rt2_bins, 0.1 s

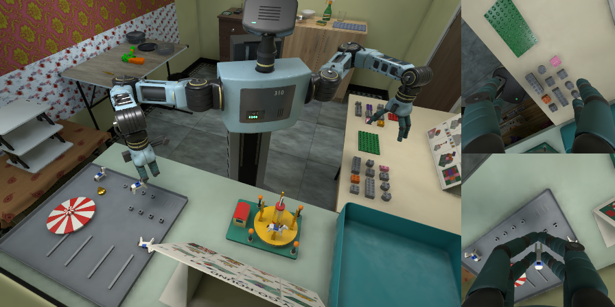R 269 -431 970, 0 -1 -100, 91 42 -1, 0, tips 19 -6 130, 19 6 130, -19 11 130, -19 -9 131. L 168 504 977, 0 -1 -100, 92 39 0, 112, tips 19 66 131, 19 -66 131, -19 -66 131, -19 66 131. Base. Camera 838 -254 1575, -72 12 -69, 16 99 1

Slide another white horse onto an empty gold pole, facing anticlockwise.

0 136 145 134 127 128 135 255 128 128 128 128 128 128 128 128 128 128 128 128 128 128 128 128 128 128 0 128 128 128 128 128 128 128 128 128 128 128 128 128 128 128
